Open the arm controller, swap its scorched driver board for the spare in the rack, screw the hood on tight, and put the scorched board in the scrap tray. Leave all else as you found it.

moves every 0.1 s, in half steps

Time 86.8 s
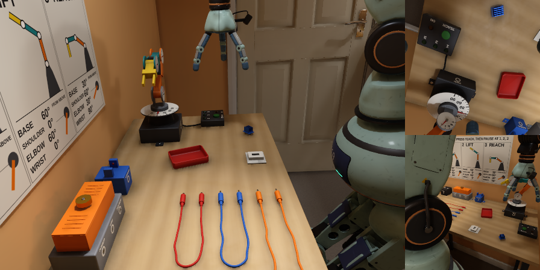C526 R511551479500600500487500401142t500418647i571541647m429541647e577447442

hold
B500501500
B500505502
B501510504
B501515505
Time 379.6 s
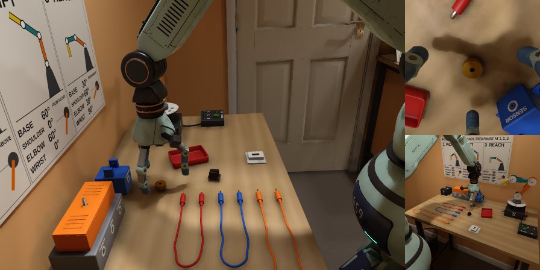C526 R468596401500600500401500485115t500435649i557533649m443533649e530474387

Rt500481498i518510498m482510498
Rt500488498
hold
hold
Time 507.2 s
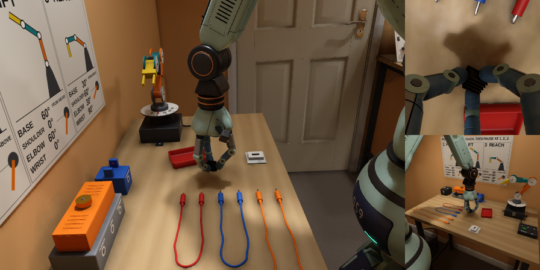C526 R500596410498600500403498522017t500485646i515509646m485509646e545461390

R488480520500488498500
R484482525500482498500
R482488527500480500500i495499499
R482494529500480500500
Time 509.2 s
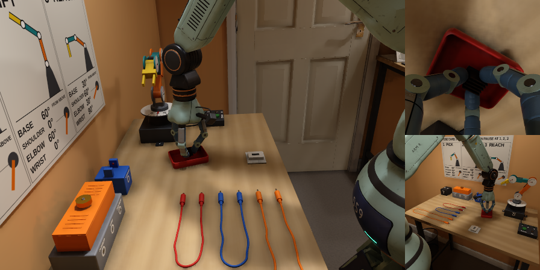C526 R484600434498600500404498471017t500485646i515509646m484509646e536473403

hold
hold
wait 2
R500504500
hold
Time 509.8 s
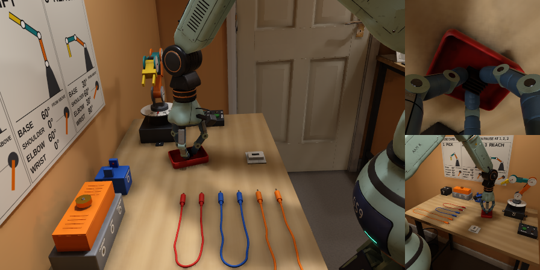C526 R484600433498600500404498471017t500485646i515509646m484509646e535473403

R500504498
R498504498m505499498
R498504498
R500504500
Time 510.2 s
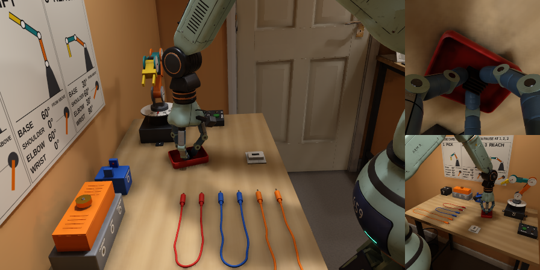C526 R484601433498600500404498471017t500486646i515509646m485509646e535474403

hold
R500500500
Ri494497498m505498498
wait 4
Ri495498498
Rt500501499i498499499m502499499
Rt500499500i501500500m499500500
Rt500497500i502501500m498501500
Rt500495500i504502500m496503500
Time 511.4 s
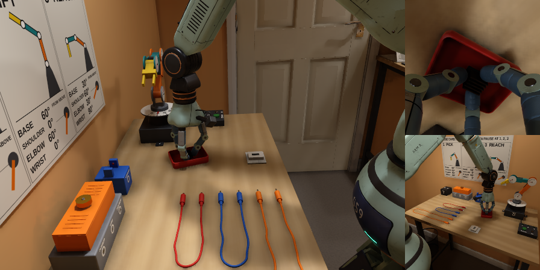C526 R484601433498600500404498471019t500484646i516509646m483510646e535474403

Rt500493500i505503500m495503500
Ri503502500m497502500
hold
Rt500498500
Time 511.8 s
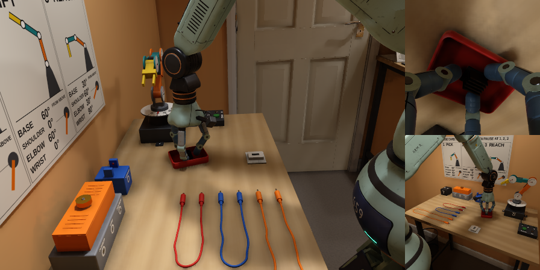C526 R484601433498600500404498471030t500478646i520512646m480512646e535474403

R500494500
R500484500
R500474500
R502464500t500497500i503502500m497501500
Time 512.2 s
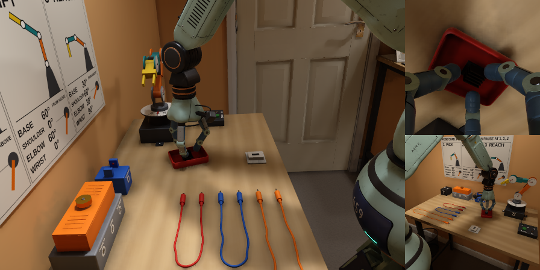C526 R484597433498600500404498471031t500476646i520512646m480512646e536472402

R504454501t500485500i513508500m487507500
R508446500t500473500i523513500m477513500
R513442499t500475500i522513500m478513500
R516440499
